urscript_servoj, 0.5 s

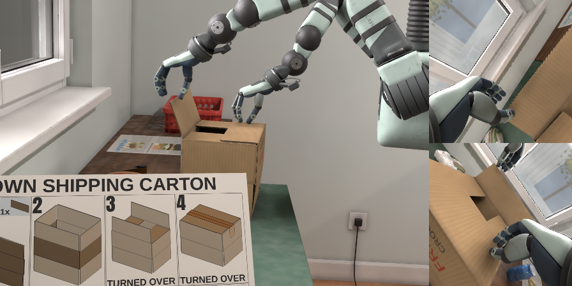R joints 138 16 54 125 47 21 -1, 478 -22 968, 17 5 -98, 95 27 18, 10, tips 12 28 104, 17 51 106, 4 51 105, -10 52 102. L joints 151 -9 -6 93 -9 -12 9, 623 180 1054, 14 -1 -99, -99 1 -14, 30, tips 12 -18 104, 18 -60 105, 3 -61 105, -10 -61 102. Torso joints 672. Base. Camera 172 1653 1274, 22 -95 -22, -97 -23 4
servoj([2.4006, 0.2730, 0.9511, 2.1788, 0.8164, 0.3612, -0.0203]) # right
rq_move(224) # right
set_thumb([0.012, 0.028, 0.104]) # right
set_index([0.017, 0.051, 0.106]) # right
set_middle([0.004, 0.051, 0.105]) # right
set_ring([-0.010, 0.052, 0.102]) # right
servoj([2.6388, -0.1600, -0.1047, 1.6313, -0.1534, -0.2175, 0.1508]) # left
rq_move(161) # left
set_thumb([0.012, -0.018, 0.104]) # left
set_index([0.018, -0.060, 0.105]) # left
set_middle([0.003, -0.061, 0.105]) # left
set_ring([-0.010, -0.061, 0.102]) # left
set_torso([0.672])
set_base([0.000, 0.000, 0.0000])

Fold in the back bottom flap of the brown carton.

servoj([2.3917, 0.2674, 0.9459, 2.1836, 0.8160, 0.3717, -0.0174]) # right
rq_move(205) # right
set_thumb([0.011, 0.023, 0.106]) # right
set_ring([-0.010, 0.051, 0.102]) # right
servoj([2.6143, -0.1648, -0.1005, 1.6520, -0.1461, -0.1736, 0.1518]) # left
rq_move(164) # left
set_thumb([0.013, -0.020, 0.104]) # left
set_middle([0.003, -0.060, 0.105]) # left
set_ring([-0.010, -0.060, 0.102]) # left
set_base([0.000, 0.000, 0.0003])
